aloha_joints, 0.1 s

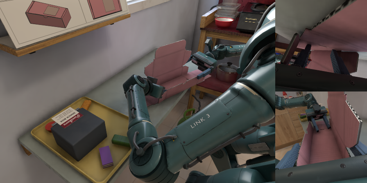R joints 8 55 -35 114 -50 36 -92, 385 -104 62, 26 95 -17, 96 -24 10, 108. L joints 35 44 -52 100 99 -53 122, 437 64 17, 6 -83 -55, 100 8 0, 50. Torso joints 326. Base. Camera 68 621 475, 54 -61 -58, -76 -65 -2
[0.616, 0.762, -0.908, 1.754, 1.720, -0.918, 2.133, 0.46, 0.140, 0.965, -0.611, 1.982, -0.880, 0.622, -1.604, 0.99, 0.326, 0.000, 0.000, 0.000]

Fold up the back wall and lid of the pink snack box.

[0.612, 0.754, -0.929, 1.733, 1.695, -0.923, 2.137, 0.46, 0.178, 0.958, -0.626, 1.937, -0.862, 0.658, -1.556, 0.98, 0.325, 0.000, 0.000, 0.000]
